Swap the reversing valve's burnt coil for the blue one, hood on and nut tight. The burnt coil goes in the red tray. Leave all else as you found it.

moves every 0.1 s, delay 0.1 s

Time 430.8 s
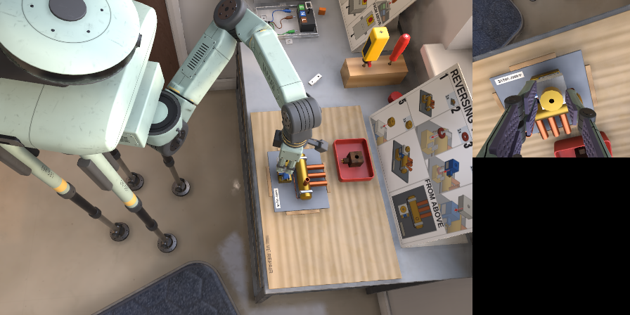C566 R533735352500600500522500597036e498688434

hold
R500500499500502500500
R500500499500508500500
R500500499500515500493
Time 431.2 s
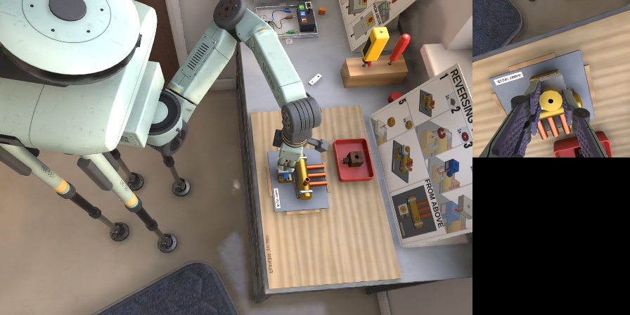C566 R534735353500600500523500597028e498689434

R500500499500520500504e509514501
R500500499500521500500
R500500499500521500500
R500500499499521500500
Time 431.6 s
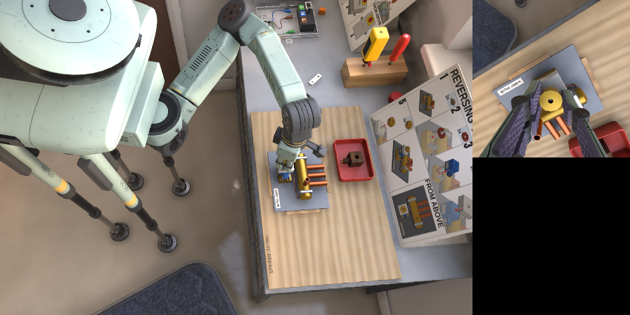C566 R534736353500600501546499589028e501693435

R500500499499521500500
R500500499500521500500
R500500499500521500500
R500500499500520500500e501502500
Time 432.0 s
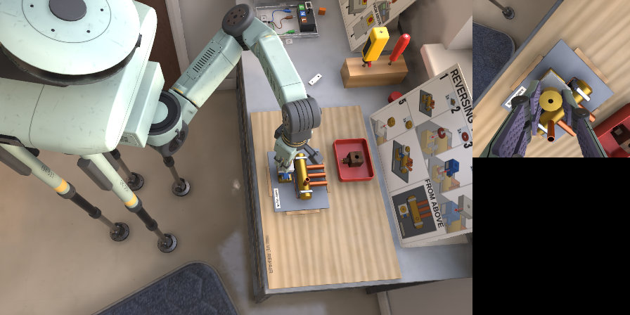C566 R534736353500600500570500571028e504697435

R500499499500521500500e497495500
R500499499500521500500
R500499499500520500500
R500500499499520500500e500499500
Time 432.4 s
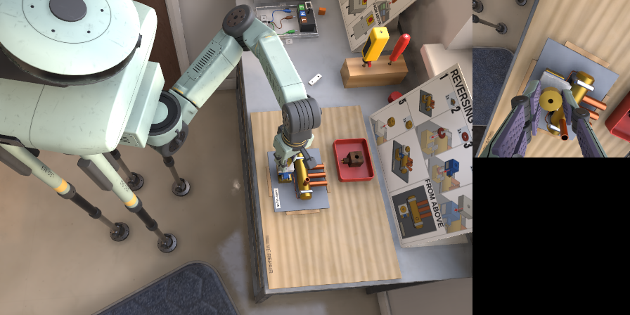C566 R534736353500600501588500548028e504698434

R499500499499521500500e495492501
R499500499500521500500
R499500499500521500500
R499500499500521500500e501501500
